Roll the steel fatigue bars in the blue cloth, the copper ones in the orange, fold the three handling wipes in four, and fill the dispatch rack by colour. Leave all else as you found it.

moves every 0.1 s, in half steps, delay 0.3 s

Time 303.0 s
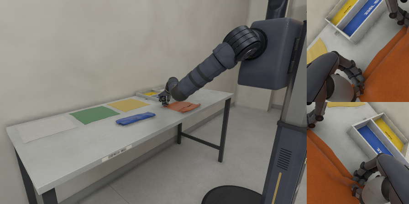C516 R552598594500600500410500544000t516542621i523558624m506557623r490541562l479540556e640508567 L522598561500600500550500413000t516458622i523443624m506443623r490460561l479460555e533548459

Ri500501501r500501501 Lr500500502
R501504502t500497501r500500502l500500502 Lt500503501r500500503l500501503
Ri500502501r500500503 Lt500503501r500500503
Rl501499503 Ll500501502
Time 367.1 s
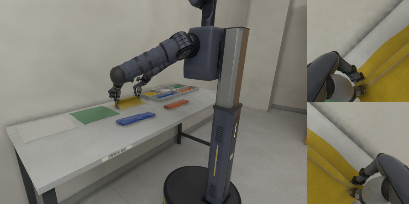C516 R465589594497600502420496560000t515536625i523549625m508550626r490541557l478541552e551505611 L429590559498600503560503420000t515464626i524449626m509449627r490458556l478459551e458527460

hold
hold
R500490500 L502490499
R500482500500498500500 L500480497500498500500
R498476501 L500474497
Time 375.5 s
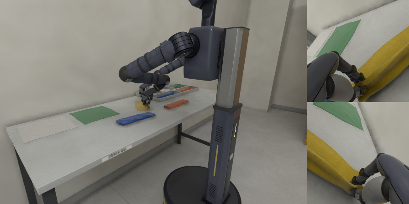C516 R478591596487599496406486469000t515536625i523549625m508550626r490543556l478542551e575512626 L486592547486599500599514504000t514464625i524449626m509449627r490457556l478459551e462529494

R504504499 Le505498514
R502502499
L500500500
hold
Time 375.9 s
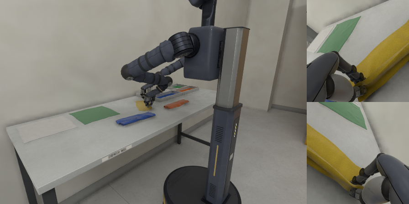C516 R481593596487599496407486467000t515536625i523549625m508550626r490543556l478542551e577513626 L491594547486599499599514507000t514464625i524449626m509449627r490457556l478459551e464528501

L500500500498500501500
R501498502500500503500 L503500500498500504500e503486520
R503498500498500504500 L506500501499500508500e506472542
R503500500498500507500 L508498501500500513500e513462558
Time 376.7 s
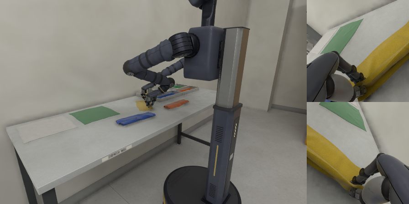C516 R481594596483598494407482467000t515536625i523549625m508550626r490543556l478542551e579514627 L492594547478598499597522507000t514464625i524449626m509449627r490457556l478459551e465523509

R503498500498500507500 L507498500497500517500e539474556
R503498500498500507500 L504498502498500514500e534482542
R503498500499500506500 L500498503498500511500e526490528
R502500499500500503500 L498498501498500507500
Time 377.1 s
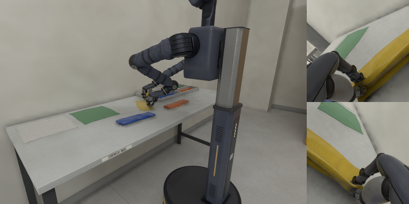C516 R481593596477597492409476467000t515536625i523549625m508550626r490543556l478542551e582516627 L492593547465593498593536506000t514464625i524449626m509449627r490457556l478459551e472515523

hold
L500500500
hold
hold
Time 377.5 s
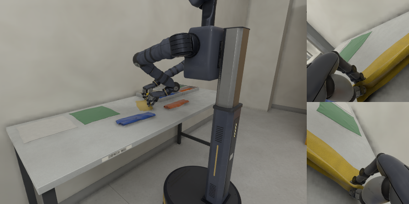C516 R482593596474596491410472467000t515536625i523549625m508550626r490543556l478542551e584517628 L492593548458591496591542506000t514464625i524449626m509449627r490457556l478459551e478512530

hold
R503500500500500497500t502518493i499493497m497492495r500500501l500500501 L504500499502500496500t503480493i498508497m497509495r500500501
R504498499501500494500t501505497i501505500m499504498r500500503 L509498498502500493500t502493497i500495500m498498497l500501501
R506498501502500493500t500492499i501517501m500516500r500498507l501499504 L509498498503500490500t501508499i501485500m498483500r500501505l501502506
R506498501502500493500t500487500i501524502m499520500r500498508l501498505 L507500500502500489500t501514499i500485500m499484498r500502506l500502505e483502483
R507498500502500493500t500485501i500519500m499518501 L508500501500500487500t500517500i499483499m499483499e481510477
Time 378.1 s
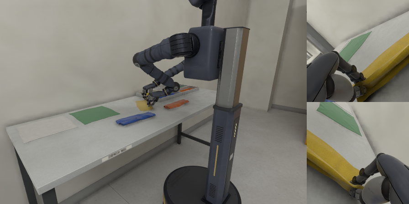C516 R482593596475596491409473468000t515536625i523548625m508550626r490543556l478542551e584517628 L493593548459591497591541506000t514464625i524449626m508449627r490457556l478459551e477512530

R506498501504500492500i499511499m499509500r500499503 L511500502501500484500t500510500i499491499m499492499l500500502
R507498502504500492500t500497500i499503499r500500502l500500502 L510502503501500484500t500503500m500496500r500500502e483510477
R507498500502500493500e491484502 L507502502500500487500i500499500r500500502l501500502e482512476
R507500500501500492500r500500501l500500502e494484502 L507502500502500489500r500500502
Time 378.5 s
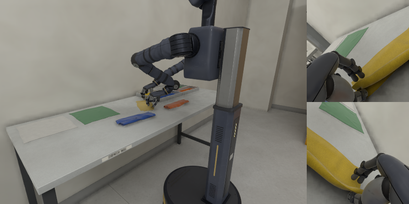C516 R483593596480598492408478467028t515525624i524568627m507569626r490541564l478540556e583515628 L495593548467594498594533506027t515475624i524433626m507432625r490459562l478461556e475513527

R503498500502498493500 L506500501501500492500r500500502l501500502e486508481
R503500500 L503500500501500494500
Rl501499501 Lr500501501
hold
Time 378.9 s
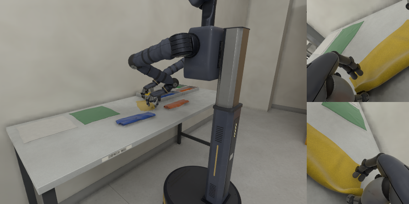C516 R485593597485599495407485467035t515522624i523571626m506572626r490541566l478540558e582512629 L497593548477597498597523507034t515478624i524428625m507428625r490459564l478461558e471514522

hold
hold
hold
hold
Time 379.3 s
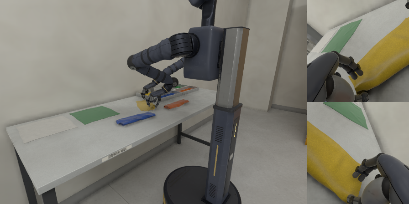C516 R485593597487599495407486466035t515522624i523571626m506572626r490540566l479539559e581512628 L498593548479598499598521507034t515478624i524428625m507428625r490460566l479461560e470515520

R500496500500502500500 L501502502499500496500
R502492499499504498500 L504504502500500490500
R503490500500504497500 L504506499500500487500
R503488500500504497500 L504506499502500486500
R502486499500506497500 L506504501500500487500
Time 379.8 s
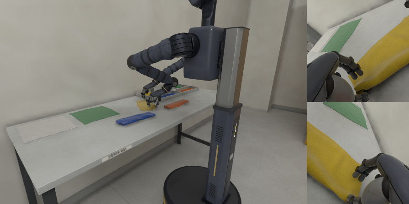C516 R486592597487599495407486467035t515522624i523571626m506572626r490540566l479539560e581512629 L498594549481598499598519507034t515478624i524428625m507428625r490460566l479461560e470515520

R503486500500506497500 L507504502502500489500e491510482
R503486500500506497500 L508502501500500490500
R503486500502506496500 L511502502500500493500e497518485
R503486500502506496500 L510500503501500494500
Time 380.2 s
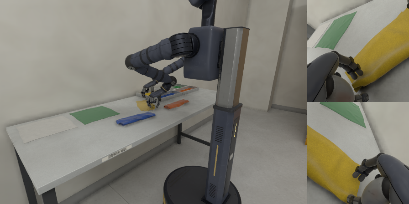C516 R486590597489599496405488470035t515522624i523571626m507572626r490540566l479539560e582510629 L499595549491600499599509507034t515478624i524428625m507428625r490460566l479461560e468515517

R503486500 L511502502501500494500
R502486499500504497500 L512500503501500494500
R502488499500506497500 L512500503
R502490499 L511500502500500497500
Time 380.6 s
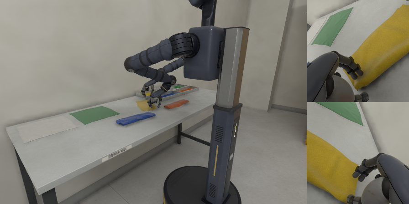C516 R487587597491600498404491474035t515522624i523571626m507572626r490540566l479539560e583509630 L502595549496600500600504507034t515478624i524428625m507428625r490460566l479461560e467518514

R502492499502502499500 L508500501500500497500
R500494500 L506500501
hold
hold
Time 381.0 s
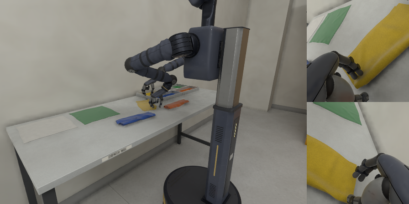C516 R487585597493600498403493477035t515522624i523571626m507572626r490540566l479539560e583508630 L504595550499600500600501507034t515478624i524428625m507428625r490460566l479461560e467519514

hold
L506500501
L508500501
L511498502
L508496501
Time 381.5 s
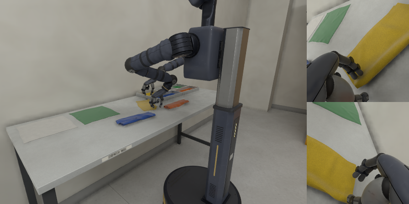C516 R487584597493600499403493478035t515522624i523571626m507572626r490540566l479539560e583508630 L505595550500600500600500507034t515478624i524428625m507428625r490460566l479461560e467519514

R504498502499502498500 L502490499502502499500
R507496502499502496500 L492480496502506499500
R508494504498502494500 L484468492503510500500
R511492504497504492500 L480462490503510500500
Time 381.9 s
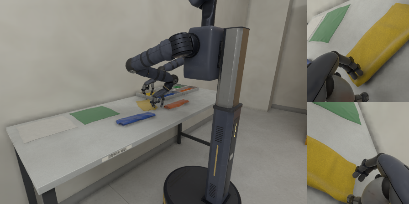C516 R487584597493600499403493478035t515522624i523571626m507572626r490540566l479539560e583508630 L507595550500600500600500507034t515478624i524428625m507428625r490460566l479461560e468520516

R512494506498504491500 L480462490503510500500e477462482
R511494504500502493500 L484468492503510500500e482466486
R505496504499502496500 L491480494
hold
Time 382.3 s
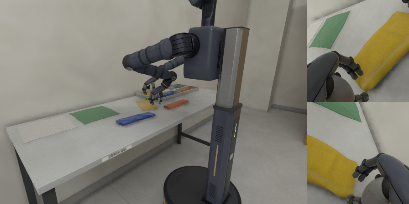C516 R490583598498600497402498480035t515522624i523571626m507572626r490540566l479539560e584506631 L503588549500600502600500500034t515478624i524428625m507428625r490460566l479461560e464515512

hold
hold
R502500493497508500500t500492500i500508500m500508500 L485500503503510500500t500509500i500491500m500491500
R508500487496518501500t500488500i500512500m500512500 L469498505506520498500t500512500i500488500m500488500
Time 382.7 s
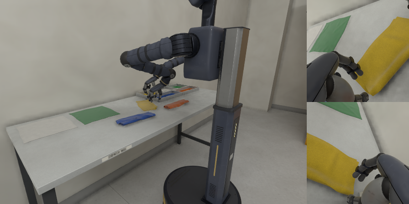C516 R491582599501600497402500481035t515522624i523571626m506572626r490540566l479539560e584505631 L502584548500600503600500496034t515478624i524428625m507428625r490460566l479461560e462510510

R511500484493524500500 L459496505508526497500
R513500483493526500500 L455496506508528497500
R513500480493528500500 L453496507508532497500
R513500480490532500500 L450496510508534497500e473482420
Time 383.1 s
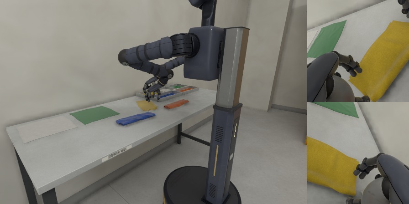C516 R492582597500600494400500490052t515514625i523580626m507581626r490540566l479539560e585506631 L497584549501600506599500487052t515486624i524419625m507419625r490460566l479461560e459507507

R513500480490532500500 L447496509509534498500
R512500479491532502500e509524496 L449496508510534497500
R512502479491532502500e506524495 L453496510509536496500e489480418
R512502479493532500500 L457496512508534497500e491494420
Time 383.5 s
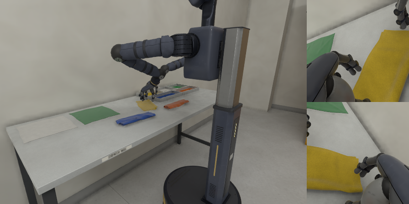C516 R494582593498599487401500513058t515510624i523583626m507584626r490540566l479539560e589511631 L487584551505599510593499463058t515489624i524417625m507416625r490460566l479461560e453501493

R509500481494532502500 L464496512508532497500
R505500484495530504500 L471498511506532495500
R505502484495528504500 L480500513506530495500e500494463
R504504482495528504500 L485502513506528495500e502506469
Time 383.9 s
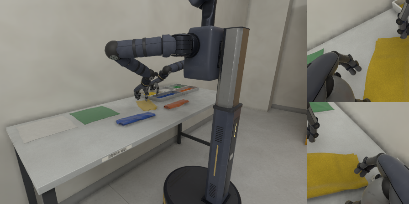C516 R497582588494598483407500536058t515510624i523583626m507584626r490540566l479539560e590517630 L477583553511598514580500440058t515489624i524417625m507416625r490460566l479461560e450498476

R500504480495528504500 L491506514505528496500e500502480
R497506480496528505500 L493508518504528495500
R497510480498528507500 L494510519504528495500
R497512480496530505500 L497510520506530495500
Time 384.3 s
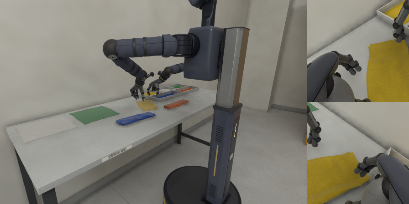C516 R497583584487597481417499556058t515510624i523583626m507584626r490540566l479539560e590523627 L473583556517597515565500424058t515489624i524417625m507416625r490460566l479461560e450497467

R496512478498528504500 L500510520505528494500
R495512479498526504500e475528476 L500510520504526495500
R496512481499526506500e477526475 L500512517504526495500
R496512481499526506500 L500512517505524496500
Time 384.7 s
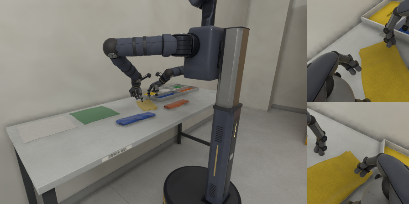C516 R496585580479596482431498572058t515510624i523583626m507584626r490540566l479539560e587531623 L473585560524596514546501411058t515489624i524417625m507416625r490460566l479461560e450495468

R496512481498524504500 L500510517503522498500
R494510482498520504500 L501508514503520498500
R497508485498518504500 L500508513502518496500
R497506490498516504500 L500508510500516497500
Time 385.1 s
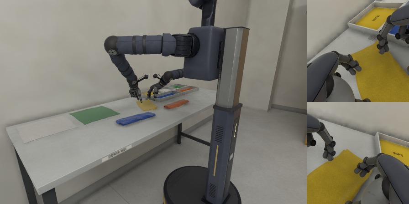C516 R495587576472595486446497584058t515510624i523583626m507584626r490540566l479539560e582537617 L473588564530595511529502404058t515489624i524417625m507416625r490460566l479461560e450492475

R500504493 L500502507502510499500
R500502497
L500500500
hold
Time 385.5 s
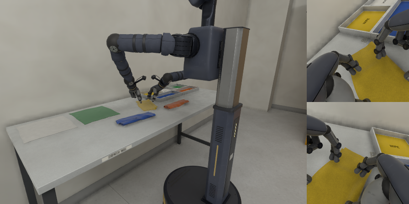C516 R494589573467594488458497591058t515510624i523583626m507584626r490540566l479539560e579542612 L473589567533594508516503401058t515489624i524417625m507416625r490460566l479461560e451488484

R500500500
hold
hold
R500502500
hold
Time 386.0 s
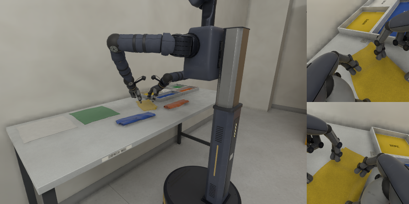C516 R494589573467594488458497591058t515510624i523583626m507584626r490540566l479539560e579542611 L473589567533594509515504401058t515489624i524417625m507416625r490460566l479461560e451489484

R500500500
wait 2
R499508498 L504508499
R499514498498500501500 L506516498499500498500
R499520496497500502500 L508520497499500496500
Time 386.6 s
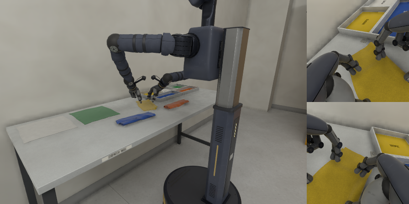C516 R494589573467594488458497591058t515510624i523583626m507584626r490540566l479539560e579542611 L473589567533594509515504401058t515489624i524417625m507416625r490460566l479461560e451489484

R499520496498500504500e503504498 L509520498499500496500
R500518497498500504500 L507518500
R499514498 L506514501500500497500
R502512499 L503512500
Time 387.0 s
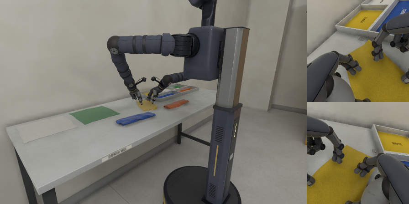C516 R493593572467593487458498591058t515510624i523583626m507584626r490540566l479539560e580544611 L475593566535593508516503401058t515489624i524417625m507416625r490460566l479461560e451491485

R502510499 L500510500
R500508500 L499508498
R500506500 L500506500
R500506500 L500506500
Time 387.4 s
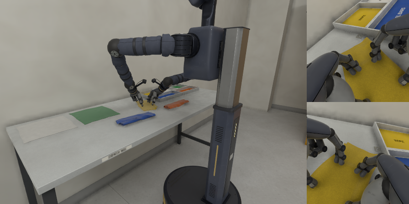C516 R493595572465593486458498591058t515510624i523583626m507584626r490540566l479539560e580545610 L476596567537593508516502401058t515489624i524417625m507416625r490460566l479461560e451495485

R500506500
R500506500 L500506497
R500506500 L500508500m499500501
R500506500m499500500
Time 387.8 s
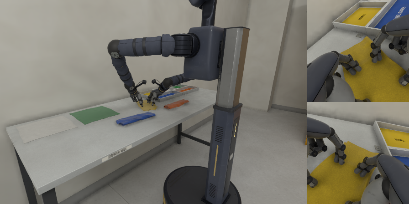C516 R493597572465593486458497591058t515510624i523583626m507584625r490540566l479539560e581545610 L475597567536593508516503401058t515490624i524417625m507417625r490460566l479461560e451496485

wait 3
Rt500504500i500496500m500496501 L500508497t500495500i500504500m499504501
Rt500512500i500488500m500488501 Lt500488500i500512500m500512500
Lt500493500i500503500m500503500l500500499
Rt500503500i500499500m499498500 Lt500487499i499505500m499506499r500500497l500500497
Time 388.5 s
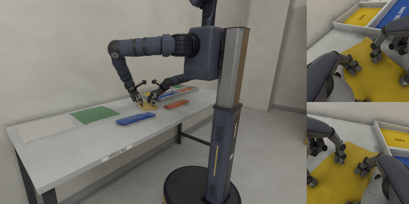C516 R493597572465593487458497591059t515510624i523583626m506584625r490540566l479539560e581545609 L475597567536593509515503401058t515490624i524417625m507417625r490460566l479461560e451496485

R500508500t501510498i500496499m499496499r500500498l500500498 Lt501483497i499508499m499508499
Rt501516496i499492498m499492498r500500497 Lr500500497
Rt501517496i499490498l501500497 L499508498500500500500t500488497i500508499m499509499r500500497l501499498
R502506499t501512498i500493499m499492499r500500497 L499508498t500493498i500506499m499507499l501499498
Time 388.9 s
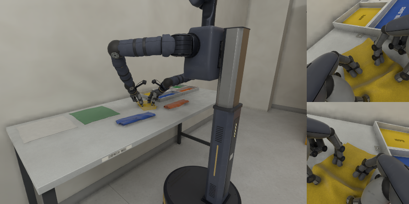C516 R493597572465593487458497591039t515520625i523573626m507575625r490540566l479539560e581545610 L476597567536593509515503401043t516481624i524423625m507423624r490460565l479461559e451496485

R502504499500502500500t500504500r500500497l501501497 Lt499499500i500503500m500504500r500500497l501499498
Rt499498501m500498500 Lt499504502i500501500m500502501r500499497l500500498
Rt499496502i500500501m500499501r500500497l500500498 Lt499506503l500500498
Rt499495502l500500498 Li501499501l500499498
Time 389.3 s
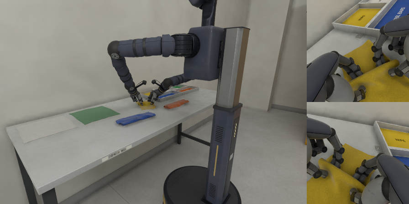C516 R493597572465593486458497590016t516536621i523565624m506568623r490540563l479539557e581545609 L476597567536593509515504401016t516464621i523434624m506432623r490460561l479460555e451497484

Rt499496502i500501501r500501498l500501499 Lt500503501r500499500l500499500
Rl500501500 Lm499500502r500499502l500500501
Rt500498500m500499501r500501501l500500502 Lr500500503l500501503
Ri500499500r500500502 Lt500502500
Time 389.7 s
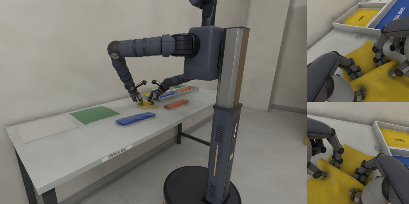C516 R493597572464592487458496591017t516533623i523564625m507566624r490540560l479540554e581546609 L476597567536593510515504401019t515468623i523435624m507434623r490459558l479460553e451497484

Rt500499500r500500503l500499503 Lm500500501r500501503l501501503
Rt500504499i500497499m499497500 Lt500496499i499503499m500503500
R502506499502500499500t501510498i500495499m499495499r500501500l501500500 L499508496500498500500t501490498i499506499m500505499r500500499l501500499
R502506499506500501500t501514496i499493498m499493498r500500497l501501498 L499508496503498500500t501485496i499508498m499507498r500500497
R502506499507500502500 L498508494506500501500l500500498
